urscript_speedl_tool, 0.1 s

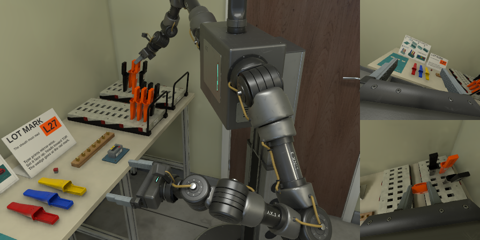R -267 586 1782, -69 65 31, 40 0 92, 35. L -172 536 653, -93 7 37, 35 -16 92, 110. Base. Camera 871, -2 49 87, 100 4 0

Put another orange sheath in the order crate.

speedl(in_tool([-0.056, -0.256, -0.063, 0.00, 0.00, 0.00]), a=5) # right
rq_move(255) # right
speedl(in_tool([0.000, 0.000, 0.000, 0.00, 0.00, 0.00]), a=5) # left
rq_move(0) # left
set_base([0.000, 0.000, 0.00])
